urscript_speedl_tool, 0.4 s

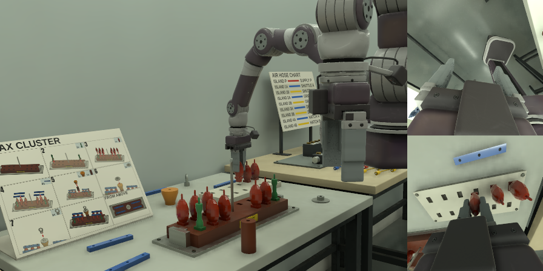R 121 316 1563, 0 100 1, 68 0 73, 24. L 201 128 629, -1 100 1, 3 -1 100, 94. Base. Camera 1222, 0 12 99, 100 3 0

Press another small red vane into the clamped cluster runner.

speedl(in_tool([-0.100, -0.125, -0.081, 0.00, 0.00, 0.00]), a=5) # right
rq_move(255) # right
speedl(in_tool([-0.001, -0.001, 0.000, 0.00, 0.00, 0.00]), a=5) # left
rq_move(0) # left
set_base([0.000, 0.000, 0.000])
